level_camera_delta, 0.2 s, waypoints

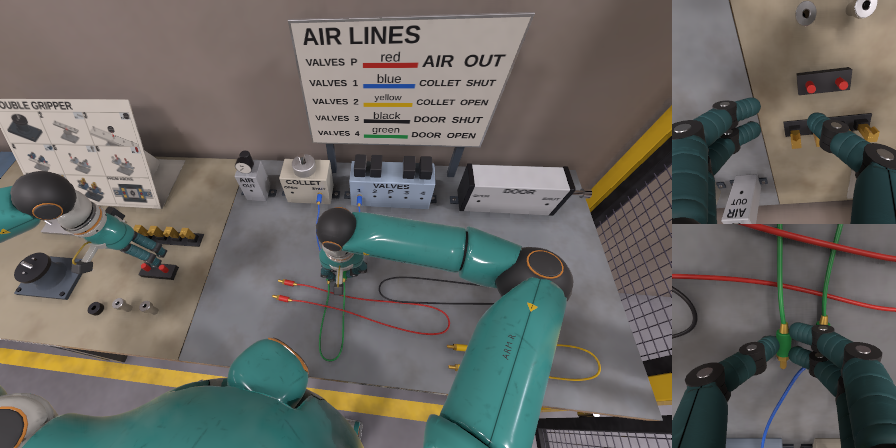R -40 697 297, -1 100 8, -100 -1 3, 7, tips 0 -13 145, 12 13 147, -12 11 147. L -457 576 303, 2 100 8, -96 0 29, 40, tips 0 29 145, 12 -28 147, -12 -28 146. Base. Camera 732, -7 85 53, 100 8 0

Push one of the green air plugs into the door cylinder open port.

R512496504500500500493t500506498i500495498m500496498 L500500500500500500499t500500500i500499500m500500500 B500500500
